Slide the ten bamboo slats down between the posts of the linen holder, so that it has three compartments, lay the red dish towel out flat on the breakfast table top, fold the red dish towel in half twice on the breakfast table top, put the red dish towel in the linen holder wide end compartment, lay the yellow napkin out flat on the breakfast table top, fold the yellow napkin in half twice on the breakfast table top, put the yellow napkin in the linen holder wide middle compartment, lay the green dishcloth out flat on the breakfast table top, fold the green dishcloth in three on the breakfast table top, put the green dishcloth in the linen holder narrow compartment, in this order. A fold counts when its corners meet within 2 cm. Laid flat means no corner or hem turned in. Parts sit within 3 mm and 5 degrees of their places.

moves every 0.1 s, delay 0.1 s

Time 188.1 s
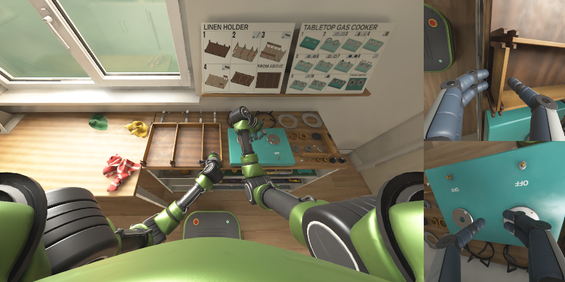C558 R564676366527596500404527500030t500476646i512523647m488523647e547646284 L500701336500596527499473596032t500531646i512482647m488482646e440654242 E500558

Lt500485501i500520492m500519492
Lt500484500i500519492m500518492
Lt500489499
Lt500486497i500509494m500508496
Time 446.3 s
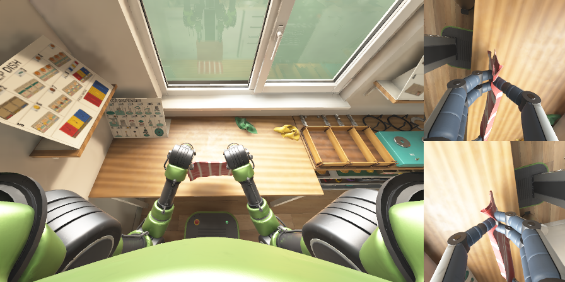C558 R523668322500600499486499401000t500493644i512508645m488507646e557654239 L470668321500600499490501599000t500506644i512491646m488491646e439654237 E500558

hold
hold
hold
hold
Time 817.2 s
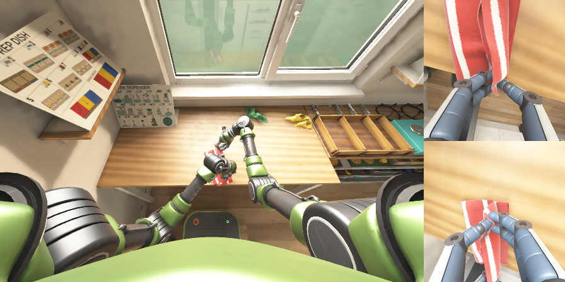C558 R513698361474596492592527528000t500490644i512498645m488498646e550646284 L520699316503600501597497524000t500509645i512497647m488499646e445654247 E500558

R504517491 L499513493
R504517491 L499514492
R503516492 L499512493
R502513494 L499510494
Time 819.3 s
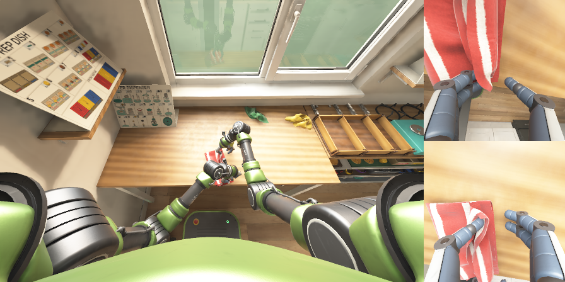C558 R519706359496600498596504529036t500473646i512526646m488526647e549648279 L527705314517598504595482524036t500527645i512474646m488474646e442654244 E500558

R506502501502500496500 L509500502502500493500
R505502500 L508500501
R504502500 L506501501501500496500
R502501500500500499500
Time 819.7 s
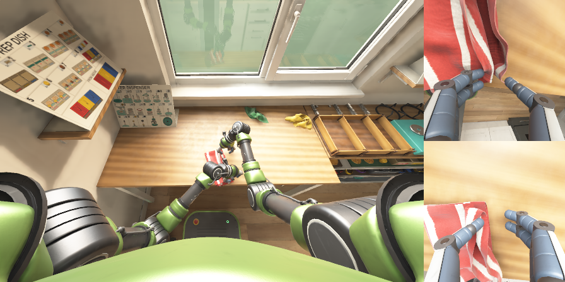C558 R521707359501600500596499529036t500473646i512526646m488526647e549648278 L530705315525597506594474524035t500527645i512474646m488474646e442654243 E500558

hold
hold
R500499499
hold
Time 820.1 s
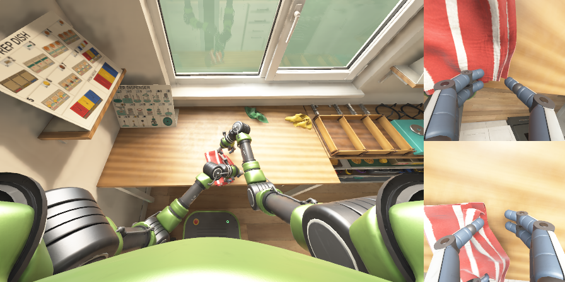C558 R521707359502600500596498529036t500473645i512526646m488526647e549648279 L531705315527596506593473523035t500527645i512474646m488474646e442654243 E500558

hold
hold
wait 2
R500498498499500504500t500496500i500503500m500503500 L501499502500501503500t500504500i500496500m500497500
R500497497498501508500t500493500i500507500m500507500 L502499506499503507500t500506500i500495500m500495500
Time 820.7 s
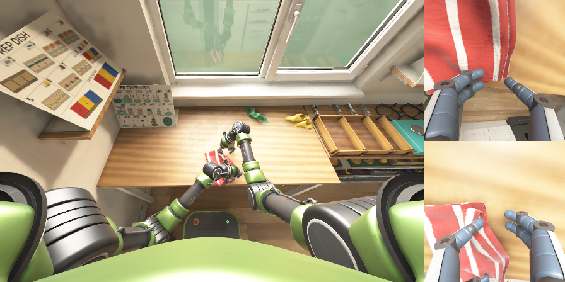C558 R522707359502600500596498529036t500473645i512526646m488526647e549648279 L531705315527596506593473523035t500527645i512474646m488474646e442654243 E500558

R501497497497501512500 L504499509498504509500t500505500
R501497497496501513500t500496500 L505499510498505511500
R502497497496502513500 L504500510498505511500
R501497497497503512500 L502501510498506511500
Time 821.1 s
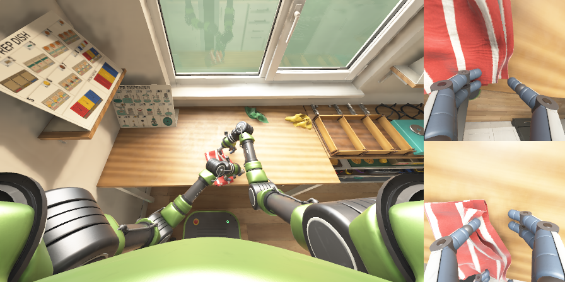C558 R521706359492600498596509528048t500467646i512532647m488532647e551648279 L532705318519598504596480520045t500532645i512469646m488469647e446654248 E500558

R502497498497503512500 L501502510498506511500
R503497498498503511500 L500504509498506510500
R503498499498502508500 L499504506499504508500
hold
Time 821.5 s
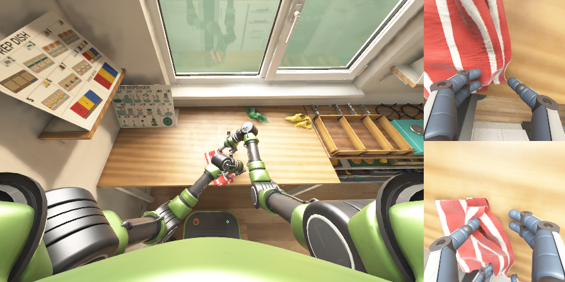C558 R522705358478597494594522525049t500466646i512533647m488533647e553648279 L532706321507600501599493514046t500532645i512469646m488469647e452654254 E500558

R500499499
hold
hold
hold
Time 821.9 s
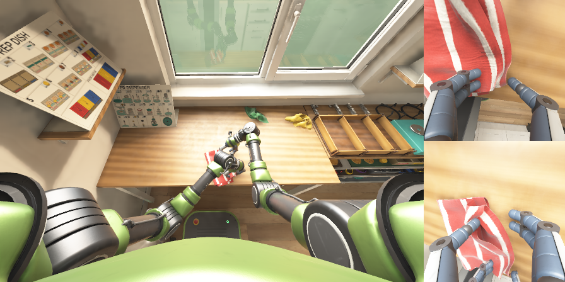C558 R522705358475596494594526523049t500466646i512533647m488533647e553648279 L532707322503600500599497513046t500532645i512469646m488469647e453653256 E500558

hold
L501501498500502503500
L502502496499503506500
L503503495499504509500
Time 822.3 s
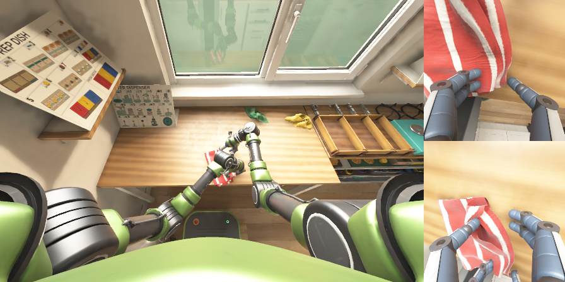C558 R522705358475597494594526523049t500466646i512533647m488533647e553648279 L532707322502600500599498512046t500532645i512469646m488469647e454653256 E500558

L502503495499504509500
L499502497500503507500
L495501498500502504500
L492500499
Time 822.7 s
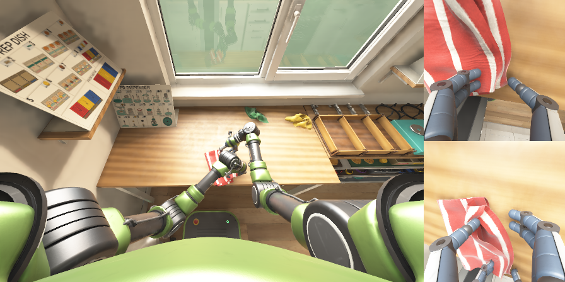C558 R522705358475597494594526523049t500466646i512533647m488533647e553648279 L532708321493600500599507508046t500532645i512469646m488469647e457652258 E500558

L491499499
L493499499
hold
hold
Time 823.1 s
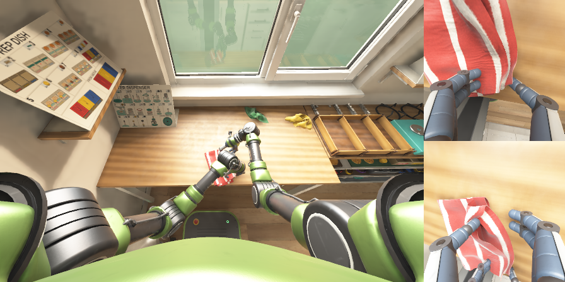C558 R522705358475597494594526523049t500466646i512533647m488533647e553648279 L530708321492600500599508507046t500532645i512469646m488469647e456653258 E500558

hold
L499499499500500499500t500496500i500504500m500504500
L499499499500500497500t500495500m500505500
L499499499500500496500t500495500i500505500m500505500
L499499500500499496500t500495500i500505500m500505500
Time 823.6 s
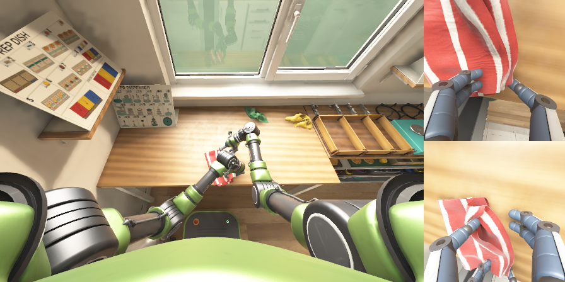C558 R522705358475597494594526523049t500466646i512533647m488533647e553648279 L529708321494600499600506507039t500528645i512472646m488473647e455653258 E500558

L499498500501499496500t500495500i500504500m500505500
L499498500501499496500t500495500i500504500m500505500
L499498500501500496500t500495500i500504500m500505500
L499499500500500496500t500495500i500504500m500505500
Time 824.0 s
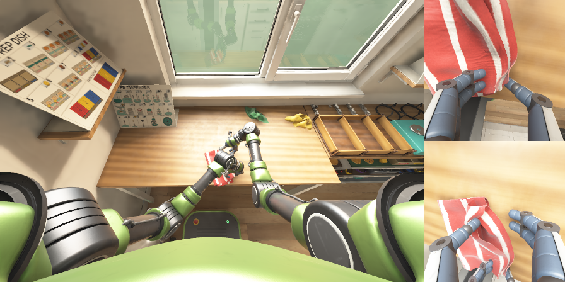C558 R522705358475597494594526523049t500466646i512533647m488533647e553648279 L529707321498600500600502508028t500523645i512477646m488478647e454653256 E500558

L499499500500499496500t500495500i500504500m500505500
L499499499500499496500t500495500i500504500m500505500
Lt500495500i500504500m500505500
Lt500495500i500504500m500505500
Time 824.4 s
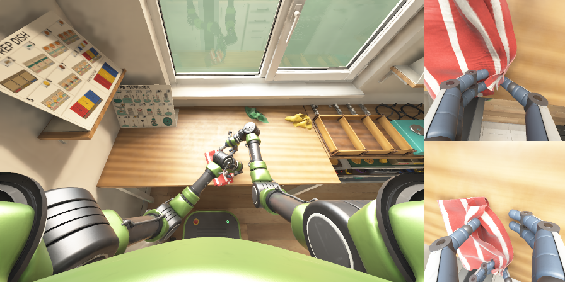C558 R522705358475597494594526523049t500466646i512533647m488533647e553648279 L529707321502600500600498509017t500517645i512482646m488484647e453653255 E500558

Lt500495500i500504500m500505500
Lt500495500i500504500m500505500
Lt500495500i500504500m500505500
Lt500495500i500504500m500506500
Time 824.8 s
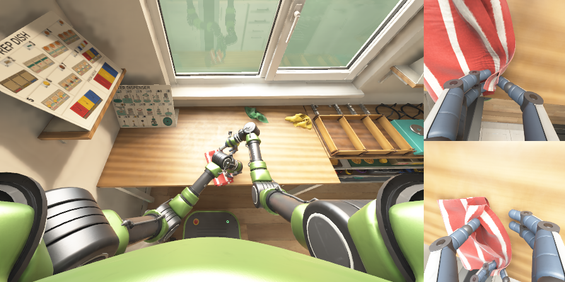C558 R522705358475597494594526523049t500466646i512533647m488533647e553648279 L529707321503600500600497509006t500511645i512487646m488489647e452653255 E500558

Lt500495500i500504500m500506500
Lt500495500i500505500m500506499
Lt500494500i500505500m500507499
Li500505500m500508499
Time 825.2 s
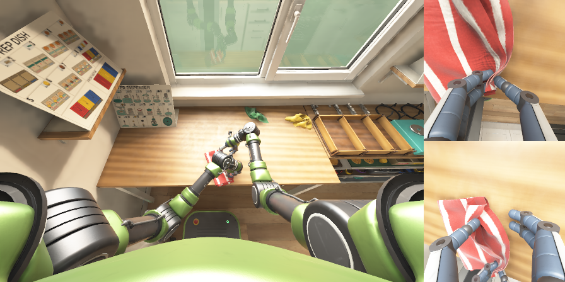C558 R522705358475597494594526523049t500466646i512533647m488533647e553648279 L529707321503600500600497509000t500507646i512491647m488492648e452653255 E500558

Lt500498499i500506500
Li500507499m500503498
Li500508499
Lt500487494i500507496m500510495
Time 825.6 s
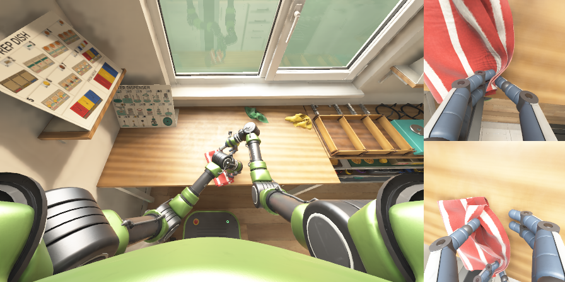C558 R522705358475597494594526523049t500466646i512533647m488533647e553648279 L529707321503600500600497509000t500508647i512494648m488494648e452653255 E500558

Lt500476487i500515491m500519491
Lt500468480i500523486m500526486
Lt500468479i500525486m500527485
hold
R499496499500500501500
R498493499499500503500 L499499499
R497489500499500505500 L499497499
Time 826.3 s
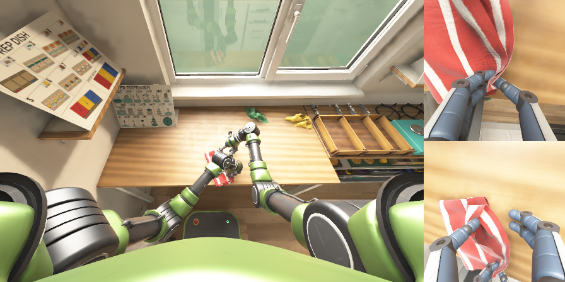C558 R522705358474596494594527523049t500466646i512533647m488533647e553648279 L529707321503600500600497509000t500505646i512493647m488496647e452653255 E500558

R497487501498500507500 L499494498
R496487501498500508500 L496490497500498499500
R495490500498500508500 L492485495500497499500
R494492500499500507500 L487480493501496498500
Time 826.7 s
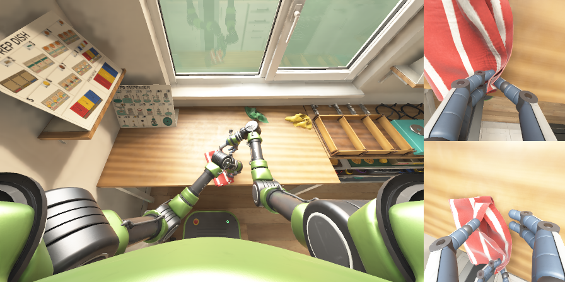C558 R521701358467594492591534523049t500466646i512533647m488533647e554648280 L529705320504600500599496510000t500505646i512493647m488496647e452653255 E500558

R494494500499500505500 L484477490501495498500
R494495500499500503500 L483476489501494498500
R494497500499500502500 L484478490500494498500
R494498501499500502500 L487482492500495499500
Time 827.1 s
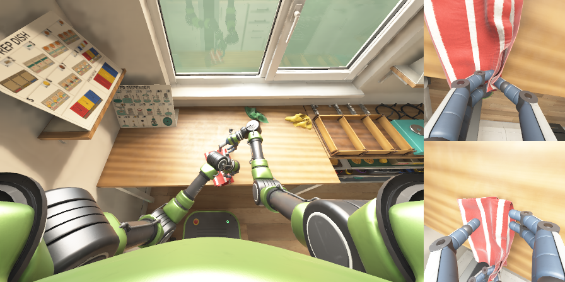C558 R519699359462592490589539522049t500466646i512533647m488533647e554647281 L524698318506600501599494515000t500505646i512493647m488496647e448654250 E500558

L490488494
R497498501 L495493496500498500500
hold
R499499499
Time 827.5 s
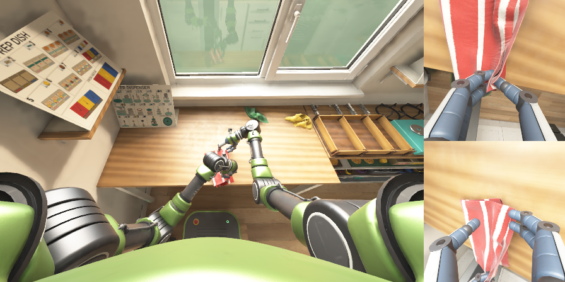C558 R518699359461591490589541522049t500466646i512533647m488533647e554647282 L521695316507600501598493519000t500505646i512493647m488496647e445654247 E500558

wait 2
R503499499500501501500t500495500i500505500m500505500 L498498499
R507499499500501503500 L496497498
R513499498499502505500 L494495498500499500500
R517499497499503507500t500498500 L492493497
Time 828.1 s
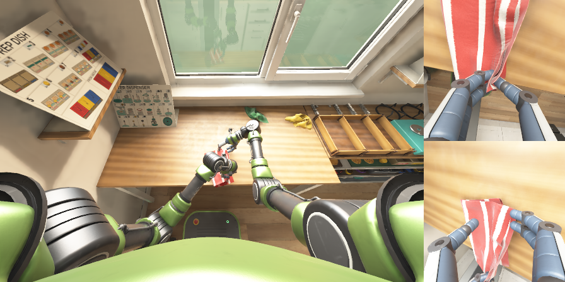C558 R518699359460591490588541521056t500463646i512536647m488536647e554647282 L521694316507600501598493519000t500505646i512494647m488496647e445654247 E500558

R517499496498504509500 L492491497
R516500496498505509500 L491490497500498500500
R512504495498505510500 L492490497
R508508494499505510500 L492491497500498500500
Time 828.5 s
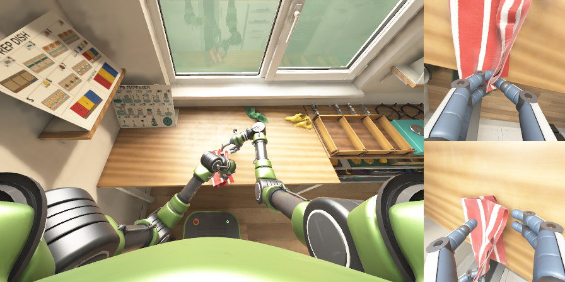C558 R523699358452587490585549517059t500461646i512537647m488537647e557647282 L519692315507600501598493520000t500505646i512494647m488496647e444654246 E500558

R504511494499505508500 L493492498
R501510495499504506500 L494493498500499500500
R500507496 L496495499
hold
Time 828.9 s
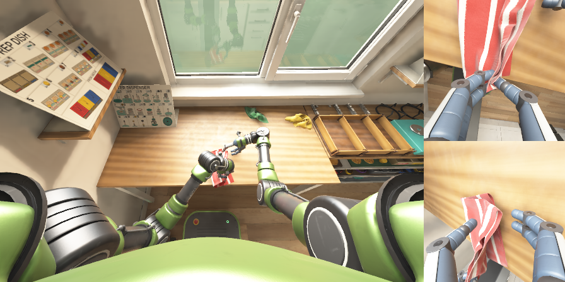C558 R525701357443582492581557512059t500461646i512537647m488537647e559648280 L516689315507600501597493522000t500505646i512494647m488496647e443654245 E500558

hold
hold
hold
hold
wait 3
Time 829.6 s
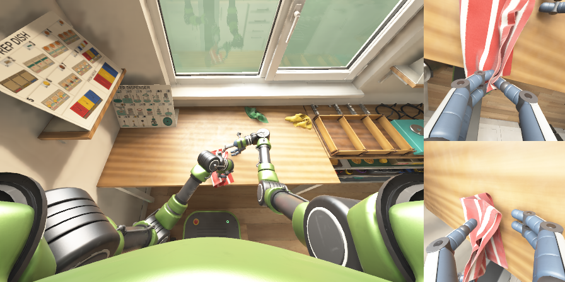C558 R525703356442581492580559511059t500461646i512537647m488537647e559648280 L516689315507600501597493522000t500505646i512494647m488496647e443654245 E500558

hold
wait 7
R499499496
R497499492
R493499488
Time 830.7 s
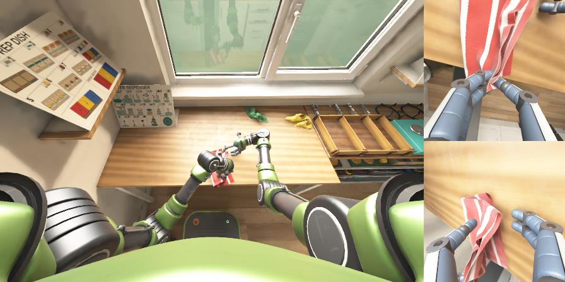C558 R525702356442581492580559511059t500461646i512537647m488537647e559648280 L516689315507600501597493522000t500505646i512494647m488496647e443654245 E500558

R489499486
R482499486500500501500
R476499488500500502500
R472498492500500503500
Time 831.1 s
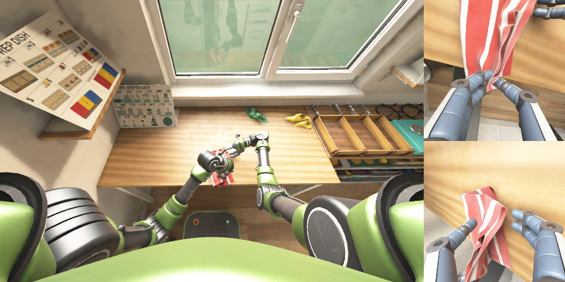C558 R522702353442581492580559511059t500461646i512537647m488537647e558649275 L516689315507600501597493522000t500505646i512494647m488496647e443654245 E500558

R471496495500500504500
R478490498499500506500
R486484499499500509500
R494481499499500510500
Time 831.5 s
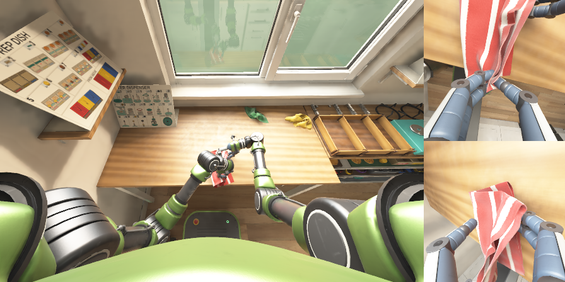C558 R514701351439579491578562511059t500461646i512537647m488537647e556650273 L516689315507600501597493522000t500505646i512494647m488496647e443654245 E500558

R498482499499500509500
R499487500
hold
hold
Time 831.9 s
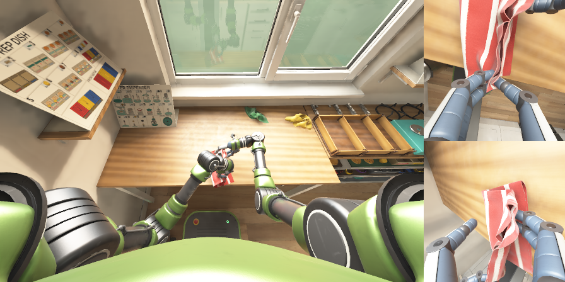C558 R512696351432573490572569510059t500461646i512537647m488537647e556650274 L516689315507600501597493522000t500505646i512494647m488496647e443654245 E500558

R500499499
hold
hold
hold
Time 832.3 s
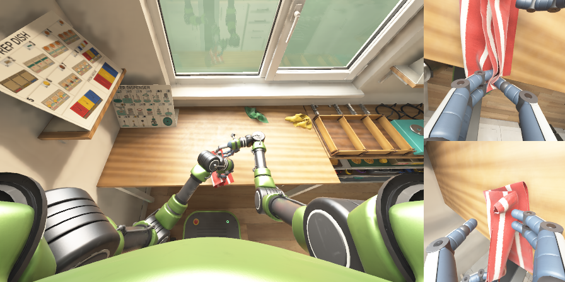C558 R512695351431572490571569510059t500461646i512537647m488537647e556650274 L516689315507600501597493522000t500505646i512494647m488496647e443654245 E500558

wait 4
R498499499501500497500t500495500i500506500m500506500
R496500500501499494500
R494501499502498489500
R493502499503498485500
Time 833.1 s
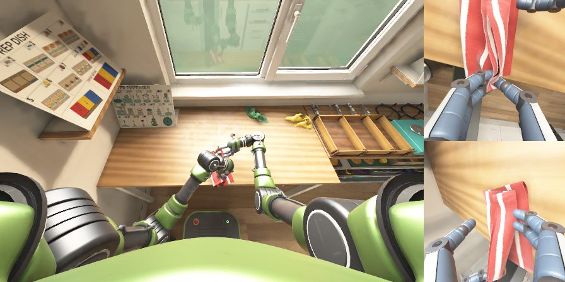C558 R512695351433574490573568510066t500458646i512541647m488541647e556650273 L516689315507600501597493522000t500505646i512494647m488496647e443654245 E500558

R491502499503498482500
R491502499503498480500
R492503499503497480500
R493504500504497480500
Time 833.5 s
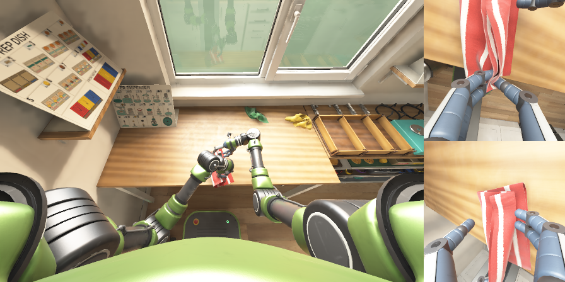C558 R510697351447584491583554514070t500456646i512543647m488543647e554651272 L516689315507600501597493522000t500505646i512494647m488496647e443654245 E500558

R494505500504497481500
R495505500504497481500
R496506501504498481500
R496507501504498481500
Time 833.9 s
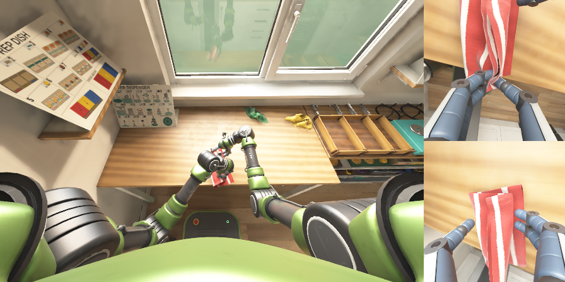C558 R508699351467594493592534519070t500456646i512543647m488543647e551651272 L516689315507600501597493522000t500505646i512494647m488496647e443654245 E500558

R497508501505498481500
R497508500504497482500
R498507500504497484500
R498505500503498488500
